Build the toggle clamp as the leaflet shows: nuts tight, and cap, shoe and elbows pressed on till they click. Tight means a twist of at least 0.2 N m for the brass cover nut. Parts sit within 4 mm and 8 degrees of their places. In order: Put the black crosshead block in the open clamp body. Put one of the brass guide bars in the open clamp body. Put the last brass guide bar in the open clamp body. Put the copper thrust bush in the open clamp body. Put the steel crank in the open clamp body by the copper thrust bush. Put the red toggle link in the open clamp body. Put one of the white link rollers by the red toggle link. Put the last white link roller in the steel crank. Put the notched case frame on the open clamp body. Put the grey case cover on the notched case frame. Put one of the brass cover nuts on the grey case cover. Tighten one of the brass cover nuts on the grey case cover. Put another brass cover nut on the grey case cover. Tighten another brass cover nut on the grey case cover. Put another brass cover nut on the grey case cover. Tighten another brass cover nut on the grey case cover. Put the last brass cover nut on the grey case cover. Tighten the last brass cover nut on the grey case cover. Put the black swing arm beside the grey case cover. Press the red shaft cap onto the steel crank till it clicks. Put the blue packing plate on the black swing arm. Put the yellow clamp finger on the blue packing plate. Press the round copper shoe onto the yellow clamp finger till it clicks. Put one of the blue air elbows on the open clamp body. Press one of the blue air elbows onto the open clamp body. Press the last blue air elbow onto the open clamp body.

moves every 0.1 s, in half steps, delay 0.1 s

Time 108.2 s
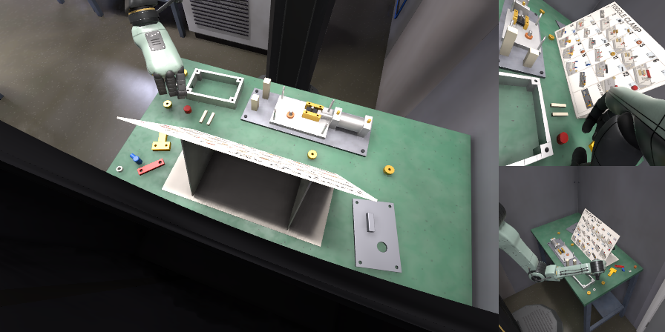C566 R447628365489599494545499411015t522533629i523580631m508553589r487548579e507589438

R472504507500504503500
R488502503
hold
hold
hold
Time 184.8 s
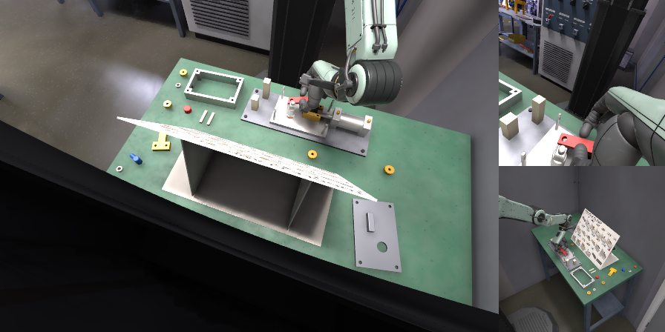C566 R536631356469595508520499598005t522538630i524569631m508554575r487551568e548532393

R500502500
R500504500
R500502500
R500502500
hold
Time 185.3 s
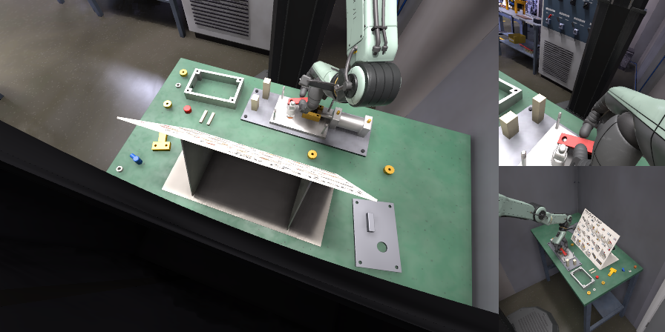C566 R535631356468595507520499598005t522538630i524569631m508554575r487551568e548529391

R500500500
Re500510507
Re500510507
Re500502503
hold
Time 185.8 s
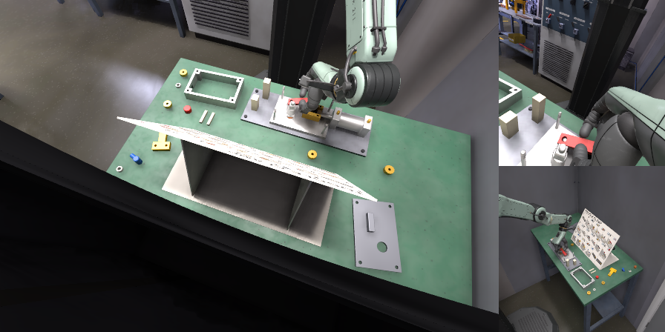C566 R535632356469595507520499598005t522538630i524569631m508554575r487551568e548529391

hold
hold
R500500500497502500500
R501500498496506502500
R503500500496510502500
R505500496496512502500
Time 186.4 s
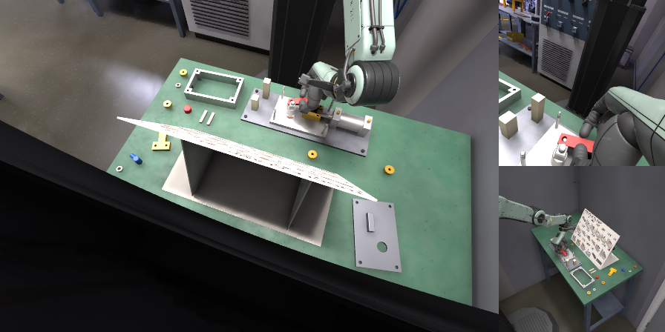C566 R536632356468595507522501598005t522538630i524569631m508554575r487551568e548532394

R505502496494512501500
R505500494494512501500
R502500497496512502500
R502500497496512502500
R501500498497508500500
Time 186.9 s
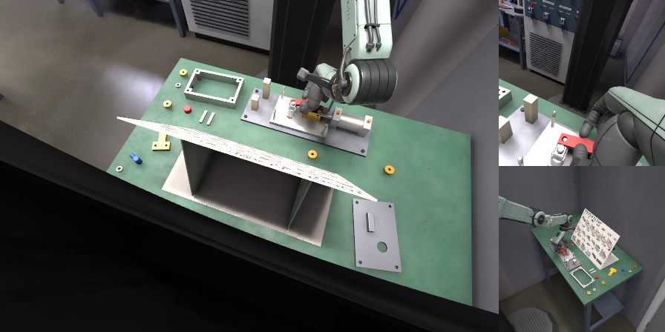C566 R537632355467594506533505594005t522538630i524569631m508554575r487551568e547533395

R501500498498506499500
hold
hold
hold
R502500501498500503500
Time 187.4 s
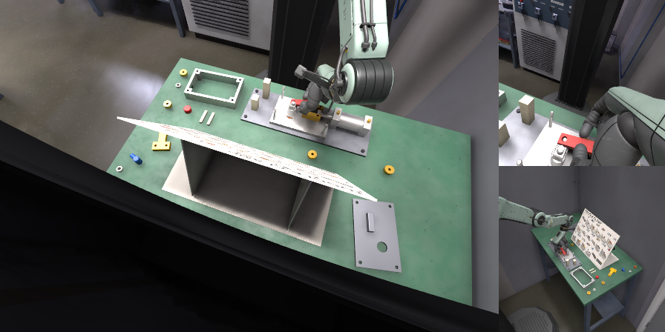C566 R537632355468594507538507592005t522538630i524569631m508554575r487551568e546534395

R502502501498498506500
R502504501500498507500
R503504500500500507500
R503504500500500507500
R500502500498500506500
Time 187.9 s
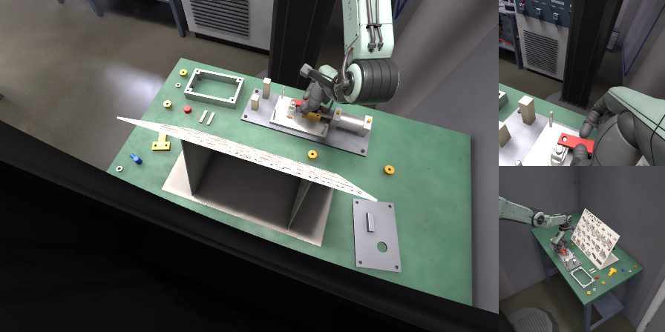C566 R537633355463593505537510592005t522538630i524569631m508554575r487551568e547534395

R500502500499500504500
hold
hold
hold
hold
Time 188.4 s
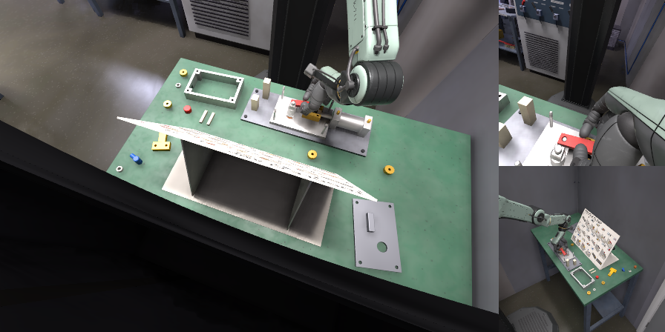C566 R537633355460591505536511592005t522538630i524569631m508554575r487551568e549532394

hold
R500502500
R500506500e501504498
R500508500e501514506
hold
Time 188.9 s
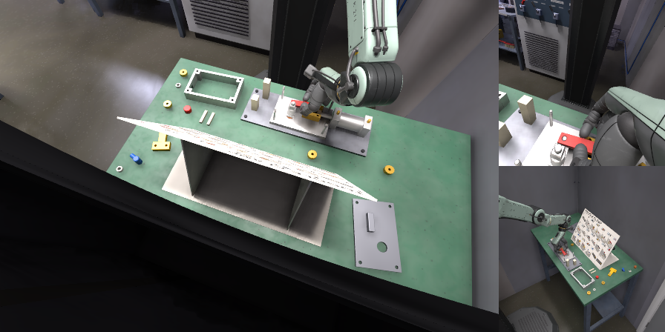C566 R537634355460591505536511592005t522538630i524569631m508554575r487551568e549532393

hold
hold
hold
Rt501505497i501496498
Rt500502499i500499499
Rt500499500i500501500
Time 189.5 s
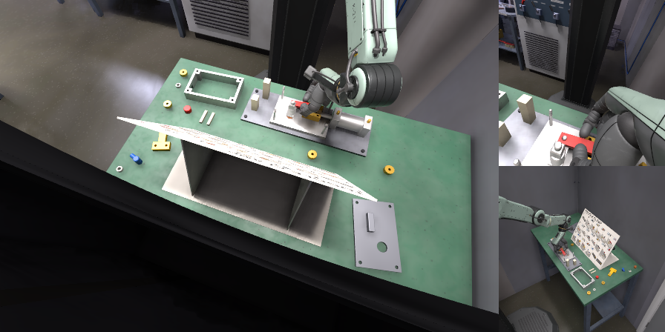C566 R537635355460591505536511592005t522538629i525569631m508554575r487551568e549533393

hold
Rt500498500i500502500
R500500500499500502500t500497500i499505500m500499505r500499504
Rt500495500i499508500m500499507r500499506
Rt500496499m500500507r500499506
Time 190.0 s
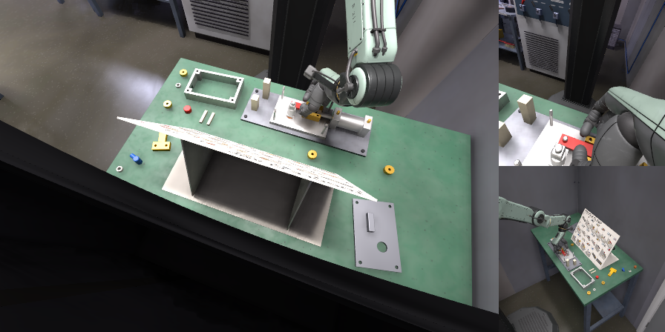C566 R537635355459591505536511592008t522536629i524572631m508554576r487551569e549534394

Rt500499499m500500507r500499506
Rt500501500m500500506r500498505
Ri500501499m500499505r500499504
Rt500501500
Rm500500502
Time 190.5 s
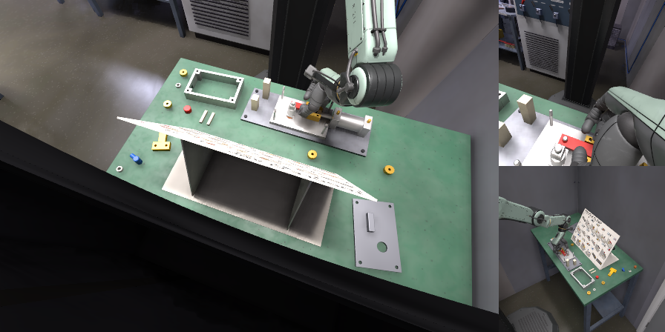C566 R537635355459591505536512592013t522534629i523579630m508552589r487549579e549534394

Rm500500501r500500501
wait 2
R500498500500500497500
R500494500498500496500
R500490500496500495500
R499484502493500492500
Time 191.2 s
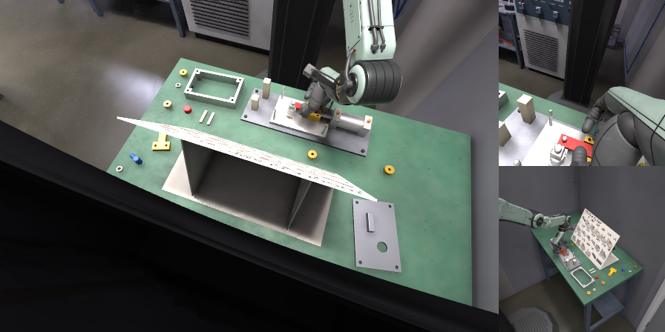C566 R537634355461592504537512592013t522534629i523579630m508552589r487549580e548537397

R499478502491504488500
R499476502488510486500
R494476501486514485500
R493476502486520485500
R493478500487526488500
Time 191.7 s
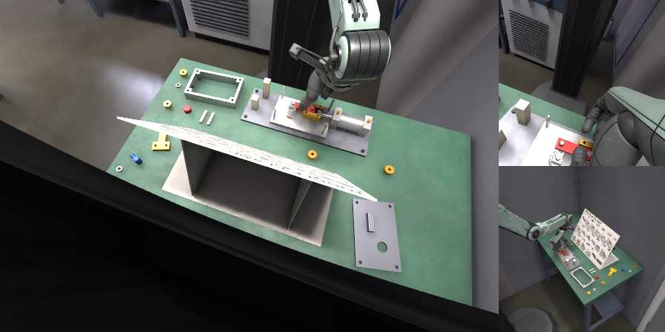C566 R537627355473596496546517587013t522534629i523579630m508552590r487549580e544548411

R492482501488530489500
R490488500490534490500
R487490500493534492500
R486490499493534492500
R486490499493536492500
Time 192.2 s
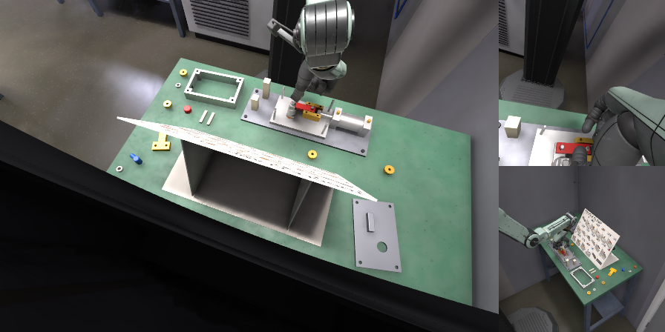C566 R535623355480598494572519567013t522534629i523579630m508552590r487549580e538553419

R486492502495536494500
R483492502494534495500
R478490503494534495500
R474492505496536495500
R470494507498536496500
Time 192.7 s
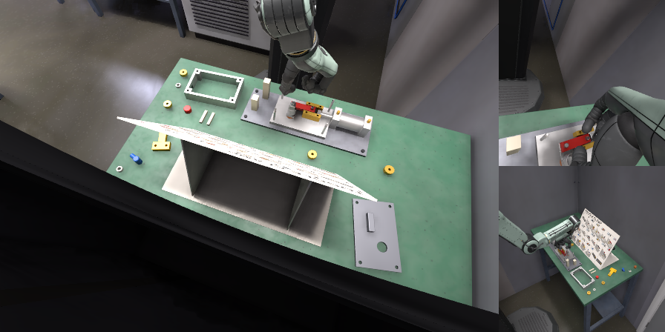C566 R530621356484598494591517537013t522534629i523579630m508552589r487549580e534557426

R466496509500536497500
R464494508500536497500
R466494509500536497500
R467496510500534497500
R466496509500534497500
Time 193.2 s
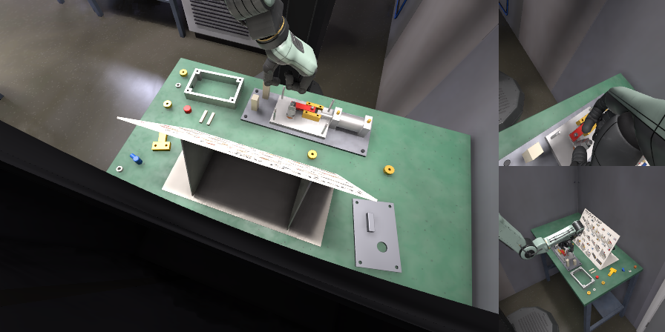C566 R522619359486599499599514507013t522534629i523579630m508552590r487549580e530559433

R464496508500536497500
R466496509500536497500
R466496509498536499500
R466496509500536497500
R465494507500536497500
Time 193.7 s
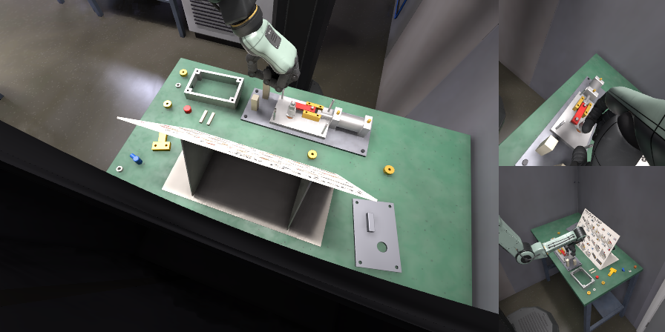C566 R511618362489599503594511469013t522534629i523579630m508552590r487549580e528561439

R464496508501536498500
R463498510500536500500
R462498511498536499500t500502500i500498500
R459498512498536499500t500502499m500500499r500500499
R455502514498536499500t500504499i500496499m500500497r500500497
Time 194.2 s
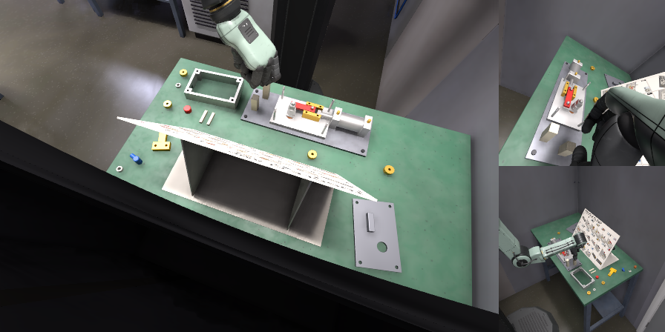C566 R501617365494600506578509438011t522535629i523578630m508552589r487549580e527563445

R450504517497536498500t500499500i500499500m500500501r500499500
R447506518497536498500t500501499i500498499m500500499r500499500
R447510518498536499500t500499501i500501501m500500502r500500502
R447510518498536499500
R448508519498534499500t500499501
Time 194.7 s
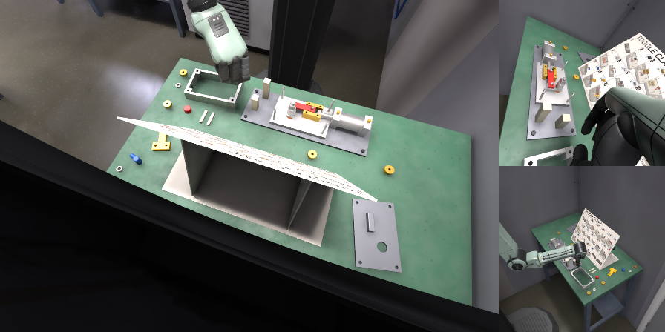C566 R488619370499600506551505414009t522536628i524576630m508552589r487548579e527564451

R448508519498534499500
R446510519498536499500
R446510519498538499500
R446508519497536500500
R448508519497534500500
